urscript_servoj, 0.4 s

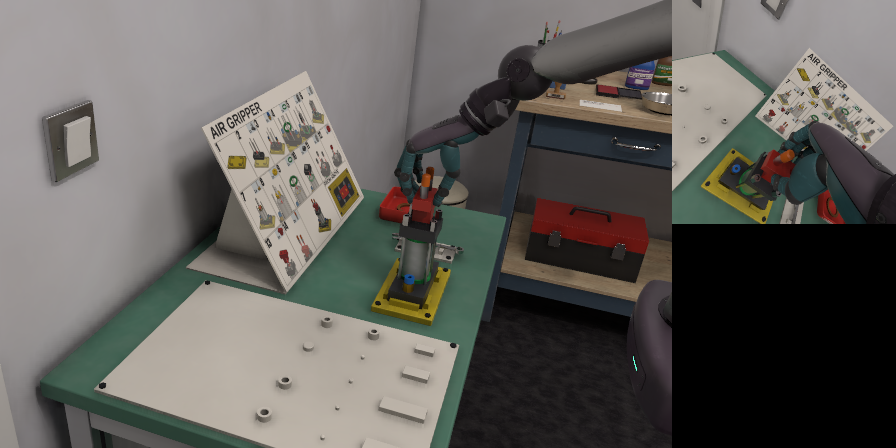R joints 68 4 58 115 14 27 -23, 493 -37 177, 1 3 -100, 100 5 1, 23, tips 15 27 124, 21 65 126, 4 65 125, -12 64 121, -28 61 109. Torso joints 634. Base. Camera 344 881 588, 27 -85 -46, -94 -33 6
servoj([1.1814, 0.0731, 1.0188, 2.0111, 0.2367, 0.4628, -0.4066])
rq_move(194)
set_thumb([0.015, 0.027, 0.124])
set_index([0.021, 0.065, 0.126])
set_middle([0.004, 0.065, 0.125])
set_ring([-0.012, 0.064, 0.121])
set_little([-0.028, 0.061, 0.109])
set_torso([0.634])
set_base([0.000, 0.000, 0.0000])

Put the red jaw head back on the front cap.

servoj([1.1794, 0.1032, 1.0295, 2.0277, 0.1877, 0.4290, -0.3719])
rq_move(234)
set_thumb([0.016, 0.060, 0.110])
set_index([0.020, 0.043, 0.118])
set_middle([0.005, 0.056, 0.122])
set_ring([-0.012, 0.059, 0.120])
set_little([-0.027, 0.061, 0.109])
set_base([0.000, 0.000, 0.0003])
